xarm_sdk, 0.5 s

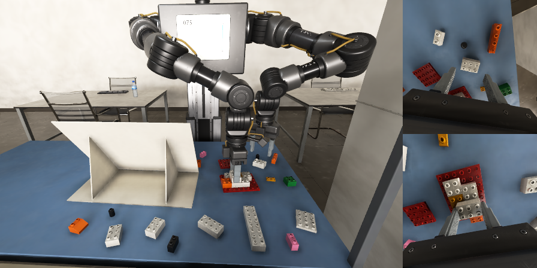R 438 93 45, 0 0 -100, 100 3 0, 46. L 316 222 73, 0 -1 -100, 59 80 -1, 62. Base. Camera 996 -26 436, -92 1 -38, 2 100 -2
right.set_servo_cartesian([438.0, 93.4, 45.2, 179.8, -0.1, 91.9])
right.set_gripper_position(358)
left.set_servo_cartesian([316.4, 221.6, 72.6, -179.7, 0.4, 143.6])
left.set_gripper_position(477)
base.move(0.0, 0.0, 0.0)

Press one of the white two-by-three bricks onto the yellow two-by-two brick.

right.set_servo_cartesian([442.1, 91.8, 42.0, 179.8, -0.2, 92.3])
right.set_gripper_position(281)
left.set_servo_cartesian([316.8, 221.8, 72.3, -179.7, 0.4, 143.6])
